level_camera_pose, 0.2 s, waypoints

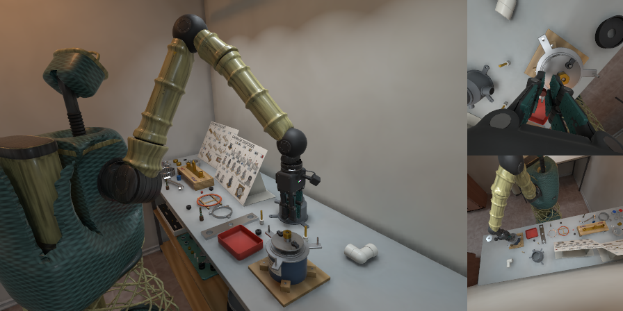R 152 456 751, 0 100 1, -71 0 -70, 13. Base. Camera 667, -2 32 95, 100 7 0
R538614438500600501429500430013 B500500500

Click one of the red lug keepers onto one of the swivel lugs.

R540615420500600500427500431000
